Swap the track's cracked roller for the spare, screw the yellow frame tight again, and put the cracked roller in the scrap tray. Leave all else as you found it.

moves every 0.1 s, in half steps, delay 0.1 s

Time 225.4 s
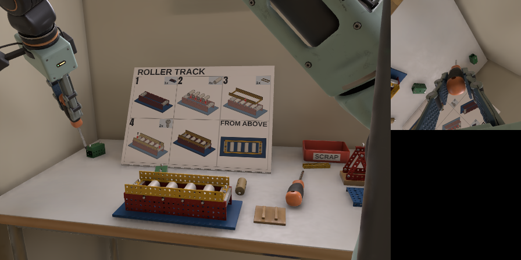C515 R428536435495578562423457548031e497462337

R504574484518434446500
R503570486517440448500
R501554489512454458500e481514485
R503540490507468470500
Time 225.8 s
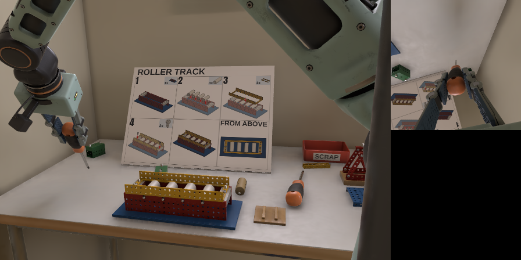C515 R428553432493572569400493497031e494463333

R503532486504484484500
R504532477
R504544468
R504556463
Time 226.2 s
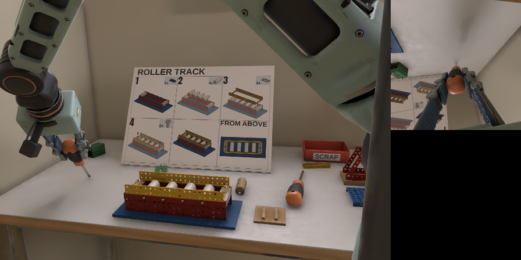C515 R429559428492570571401500489031e492465330

R505566466
R504566472
R504558484
R503544490
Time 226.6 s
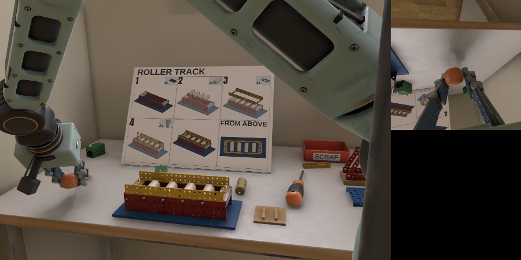C515 R430573421493571570401500489031e486470324

R500524496
hold
hold
R500500500499500502500
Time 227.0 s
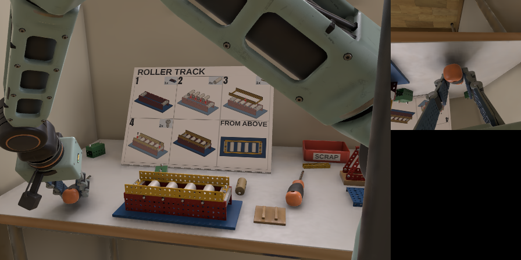C515 R430578421493571570401501490031e483473323

hold
hold
hold
R500504500
R500510500
